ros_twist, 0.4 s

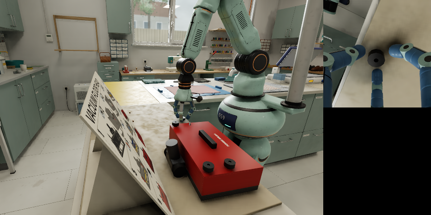R 339 -16 28, 0 0 -100, 100 -7 0, 40, tips 0 -28 147, 24 14 147, -24 14 147. Base. Camera 690 705 353, -30 -90 -33, -95 31 2

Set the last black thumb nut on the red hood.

twist: {linear: {x: 0.000, y: 0.000, z: -0.003}, angular: {x: 0.00, y: 0.00, z: 0.00}}
gripper: {position: 0.030}
thumb: {thumb_x: 0.000, thumb_y: 0.013, thumb_z: 0.000}
index: {index_x: -0.014, index_y: -0.008, index_z: 0.000}
middle: {middle_x: 0.013, middle_y: -0.009, middle_z: 0.001}
cmd_vel: {linear: {x: 0.000, y: 0.000}, angular: {z: 0.000}}
